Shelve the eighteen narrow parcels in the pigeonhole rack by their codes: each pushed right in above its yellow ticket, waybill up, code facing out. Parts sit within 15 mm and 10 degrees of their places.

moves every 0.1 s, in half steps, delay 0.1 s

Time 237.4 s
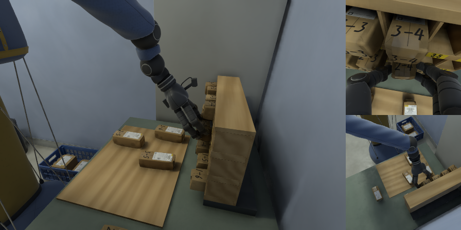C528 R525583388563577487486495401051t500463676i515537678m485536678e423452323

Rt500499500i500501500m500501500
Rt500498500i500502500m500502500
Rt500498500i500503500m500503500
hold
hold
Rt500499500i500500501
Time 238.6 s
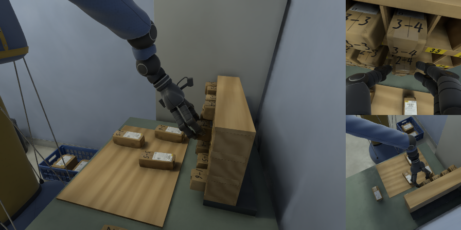C528 R520583389563577487486495401058t500459676i515540678m485540678e422451322

R467498508t500504500i500496500m500496500
R483502509500502500500t500502500i500498500m500498500
R496504513502506500500t500507499i500494499m500495499
R502508522504508499500t500506500i500493500m500494500
R503510526506510499500t500511500i500488500m500489500
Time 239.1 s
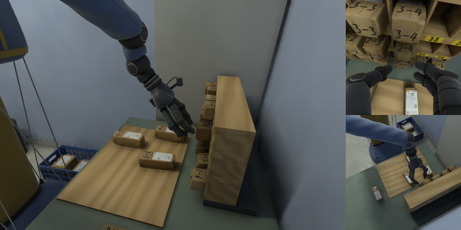C528 R514584391563576487484496401053t500462676i515537678m485537678e422452321

R502508522506508499500t500510501i500489501m500489501
R501506518504506499500t500511500i500489500m500489500
R504500509t500502500i500497500m500498500
R507498505t500508497i500493497m500493498
R513496504t500501500i500499500m500499500
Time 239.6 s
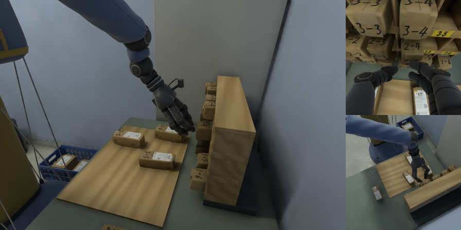C528 R515587395563577486478500402025t500476676i515523678m485524678e424456325

R516498507t500507499i500494499m500494499e505502513
R518498507t500510497i500491498m500492498
R518496509t500515494i500487496m500488496
R514496508t500496502i500503501m500502501
R509496506i500508503
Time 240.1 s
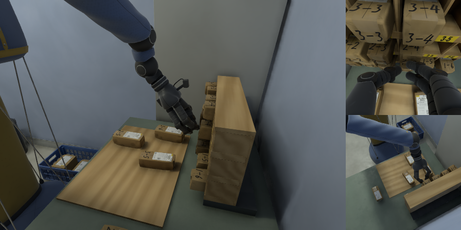C528 R519587396563577486478500402005t500487672i515513675m485515675e425456328

Ri500511504m500507503
Ri500509503
hold
Ri500507502
R500498500t500499500m500501500
R492498501i500507503
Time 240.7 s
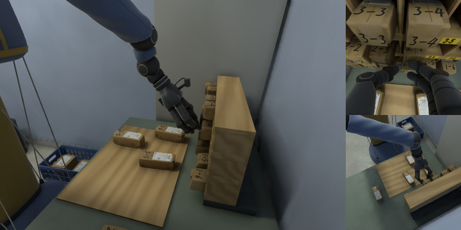C528 R520586397563577486478500402019t500478677i515519677m485520678e425456329

R478496504t500498500i500509503m500502500
R457496510i500504501
R437494514t500496500i500501499m500504500
R424500518t500497500i500498498
R419504521t500496500i500500499m500504500
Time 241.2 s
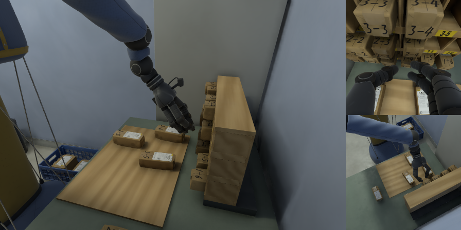C528 R513586398563577486478500402026t500476677i515527679m485522678e424455327

R415514524t500497500i500501499m500503500
R413518526500502502500t500496500i500504500m500504500e506514511
R414520528t500496500i500504500m500504500
R414518528t500496500i500504500m500504500
R411518527t500496500i500504500m500504500
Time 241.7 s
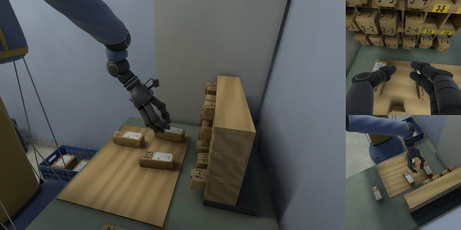C528 R493589403563577486478501402034t500471677i515528678m485527678e425457327

R411518527t500496500i500504500m500504500
R413518526t500496500i500504500m500505500
R413520526t500497500i500504500e511524539
R411520527498502502500t500496500i500504500m500505500
R413518526t500496500i500504500
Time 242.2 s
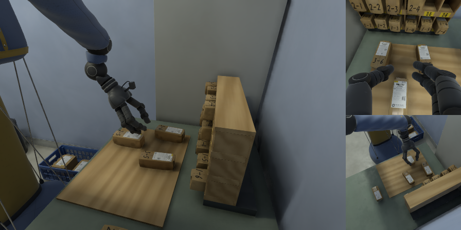C528 R469595410562577487478501402047t500464677i515534678m485534678e427463334

R414518528t500495500i500505500m500505500e515524560
R414518528e523496591
R416518528t500496500i500505500m500504500e525480611
R422516527t500496500m500504500e520470620
R442510519i500503500e514466607
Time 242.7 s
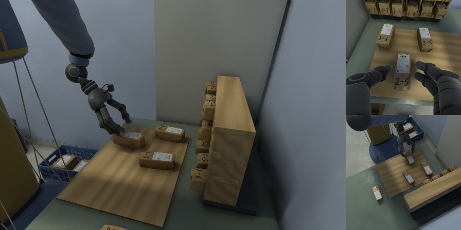C528 R446600416562577487478501403059t500459677i515540678m485540678e432465354

R461506511498502502500e510464586
R478506504e504480544
hold
hold
R498498502
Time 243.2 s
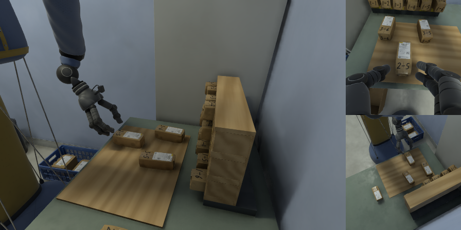C528 R437602419561578486477500403064t500456677i515542678m485543678e434458373

R498500502
R500508502
R504520501m500499500
R508532499
R512540498
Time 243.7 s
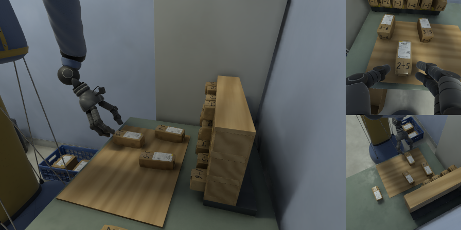C528 R438604419561578485477500403064t500456677i515542678m485543678e434460372

R511538496
R509530496
R504520499
R504514501
hold
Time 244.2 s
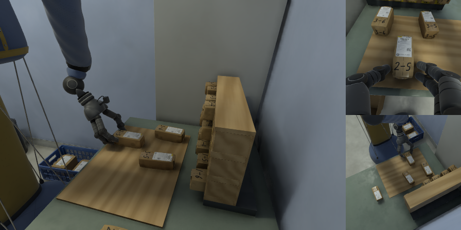C528 R441614417561578485477500403064t500456677i515543678m485542678e434467369

hold
hold
Rt500504500i500496500m500496500
Rt500512500i500488500m500488500
Rt500504500i500497500m500498500
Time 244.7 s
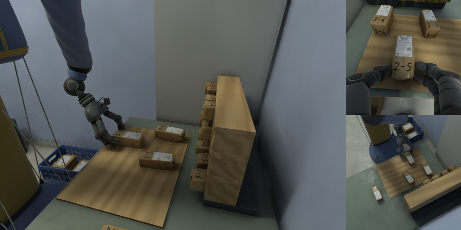C528 R442615417561578485477500403061t500458677i515541678m485540678e434468369

Rt500505499i500496499m500496499
Rt500510497i500493498m500493498
Rt500517495i500487497m500487497
Ri500487497m500487497
Rt500517496i500486497m500486497
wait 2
R498490502
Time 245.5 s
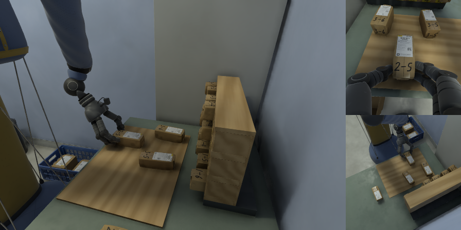C528 R442615417561578485477500403048t500464676i515535678m485535677e434468369

R498480502
R500466500
R502454500e501458494
R504446499
R506444497
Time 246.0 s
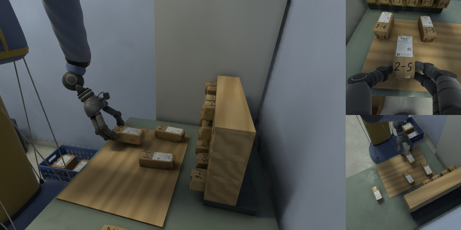C528 R442608417561578486477500403048t500464676i515535678m485535677e434463368

R519446484
R533452471
R547458459
R558460450
R561462446e479454408
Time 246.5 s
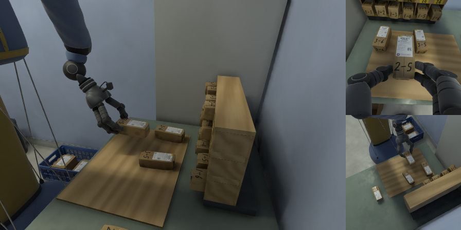C528 R450596410561578485477500403048t500464676i515535678m485535677e432450358

R561462446e474460407
R559466448e468490384
R558472451e460530361
R560476452500498498500e456552362
R559484456500496498500e452562373
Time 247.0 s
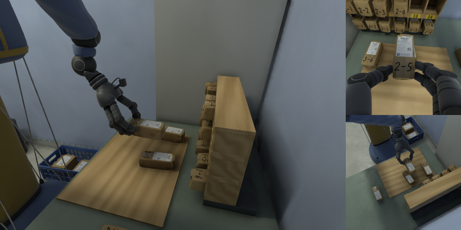C528 R466588396561578485477500403048t500464676i515535678m485535677e425444331

R558488461e460540406
R554488463499496496500
R557488467
R557490465501496496500
R557490465502496498500e466524439
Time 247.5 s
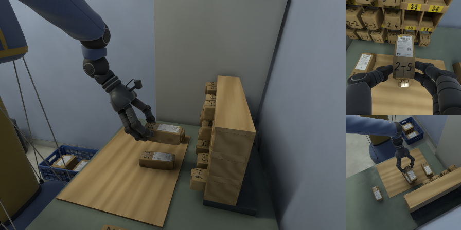C528 R482585385562577486479499402048t500464676i515535678m485535677e417451311

R556490461502496498500e464532438
R552492462500496498500e471522455
R549490466500496498500e480504471
R537490479
R522494488502498498500
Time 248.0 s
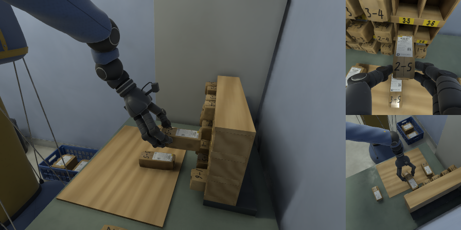C528 R496584375563577488482499402048t500464676i515535678m485535677e410454300

hold
hold
hold
hold
R508496500
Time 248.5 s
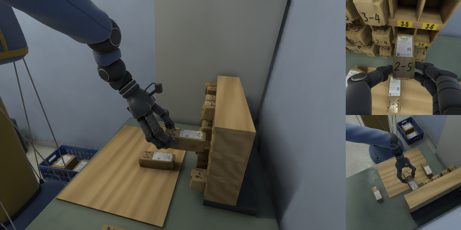C528 R498584374564576489483500401048t500464676i515535678m485535677e409454298

R518494499
R532494496
R540496495498498500500
R546496495
R548496495
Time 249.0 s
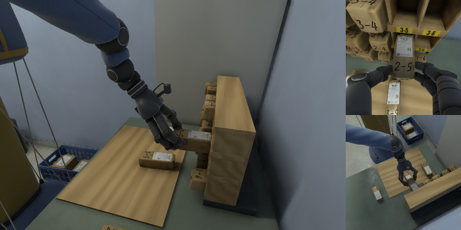C528 R506583372563577489484499401048t500464676i515535678m485535677e410454299

R546498495
R544500494
R538502495
R530502496e508508513
R520500500e508506511
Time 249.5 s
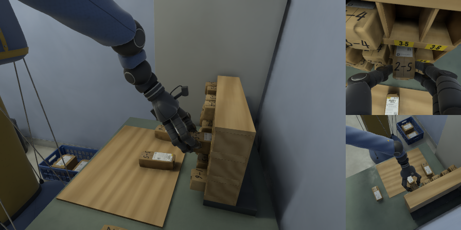C528 R518584371563577489484499401048t500464676i515535678m485535677e412456303

R514498501e505506507
Re505508503
hold
hold
Rt500508498i500493499m500493499
R498498502t500501500i500499500m500499500
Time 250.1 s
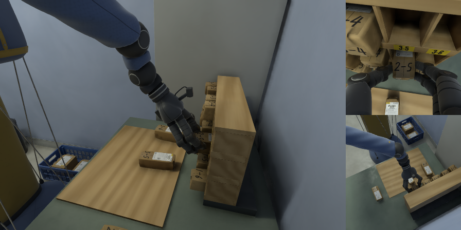C528 R520585370564576489484499401048t500464676i515535678m485535677e413456304

Rt500499500i500502500m500501500
Rt500498500i500503500m500503500
hold
Rt500499500
R493498503t500499500
R483496505m500499500
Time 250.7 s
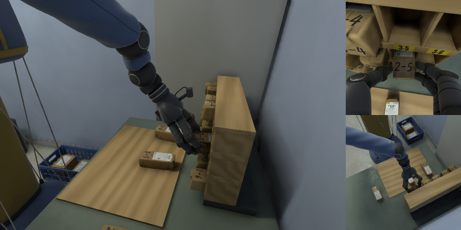C528 R520585370564576489484499401054t500462676i515538678m485538678e413456304

R467496506t500499500
R451496509t500499500m500501500
R447498510t500499500m500501500
R457496508
R473498509500502500500t500501500i500499500m500499500
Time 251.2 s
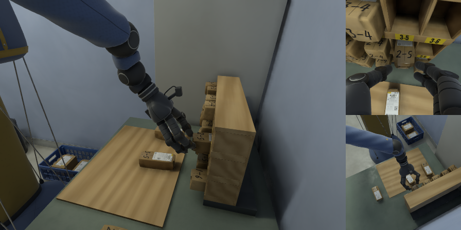C528 R511585372564576489484500401055t500461676i515538678m485538678e411456301

R490500512t500507499i500495499m500495499
R499504518500504500500t500507500i500493500m500493500
R504504524500506500500t500511501i500489501m500489501
R503504526500508500500t500510501i500490501m500489501
R502502522498506500500t500510500i500489500m500489500
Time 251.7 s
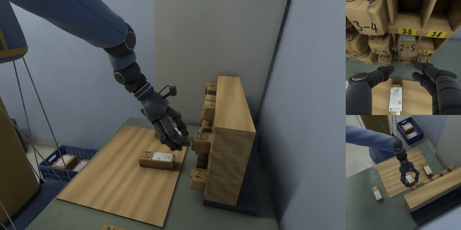C528 R509586375564576488481500402042t500468676i515532678m485532678e412457303

R503502514498504500500t500503499i500497499m500497499
R505500507t500508497i500493498m500493498
R507498505t500501500i500499500m500499500
R512496508t500507499i500494499m500494499
R514496512500500500500t500510497i500491498m500491498
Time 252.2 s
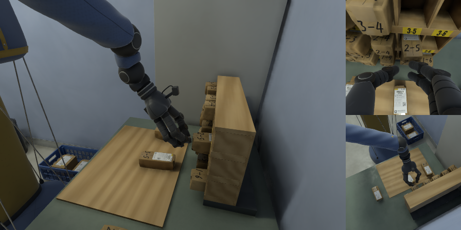C528 R510587378563576485478499402020t500479675i515521677m485521677e415459307

R517496513t500515494i500488496m500488496
R512496512t500511496
R510496508t500490505i500506503m500506503e507498513
R505498505t500486506e506500509
Ri500510504
